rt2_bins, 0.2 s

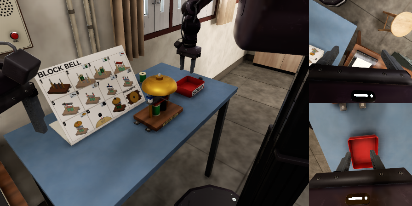R 297 -365 969, 0 0 -100, 91 -42 1, 49. L 450 440 1158, 0 0 -100, 0 100 0, 110. Base. Camera 180 572 1382, 25 -79 -56, -96 -29 0

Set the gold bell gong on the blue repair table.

0 140 160 144 129 128 131 142 128 128 128 128 128 128 0 128 128 128
